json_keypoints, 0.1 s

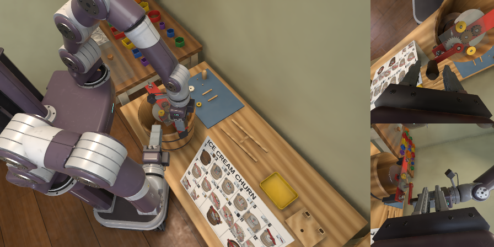R 330 -28 387, -4 100 0, 0 0 100, 17. L 399 57 318, 0 0 -100, 12 99 0, 56. Base. Camera 503 -406 1078, -11 51 -86, 99 8 -8
{"right": {"points": [335.2, -148.3, 386.8, 329.8, -28.4, 368.2, 330.0, -28.4, 405.3]}, "left": {"points": [399.1, 57.4, 437.8, 403.8, 94.7, 317.7, 394.3, 19.3, 318.0]}, "base": [0.0, 0.0, 0.000]}

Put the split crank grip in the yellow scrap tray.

{"left": {"points": [399.3, 57.6, 438.3, 404.1, 94.8, 318.1, 394.7, 19.4, 318.4]}, "base": [0.0, 0.2, 0.000]}
